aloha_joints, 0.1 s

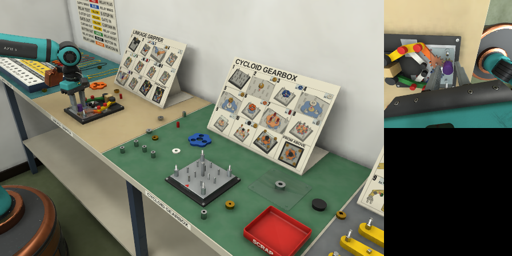R joints 40 -13 119 0 75 -126, 403 -289 905, 0 0 -100, -100 8 0, 33. Base. Camera -473 -1258 1498, 77 39 -50, 44 -90 0
[0.701, -0.235, 2.070, 0.001, 1.306, -2.196, 0.30, 0.000, 0.000, 0.000]

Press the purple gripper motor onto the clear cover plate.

[0.701, -0.235, 2.069, 0.001, 1.307, -2.196, 0.34, 0.000, 0.000, 0.000]
